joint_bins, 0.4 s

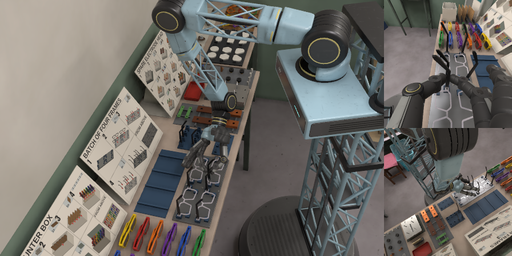R joints 25 82 -10 123 -81 -66 63, 439 -13 113, 34 75 -57, 91 -41 1, 3, tips 0 -14 175, 30 96 176, 0 12 178, -30 96 176. Torso joints 853. Camera 528 1028 1390, -2 -71 -71, -99 10 -7

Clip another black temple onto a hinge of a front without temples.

128 130 128 127 128 128 128 0 128 128 128 128 128 128 128 128 128 128 128 128 128
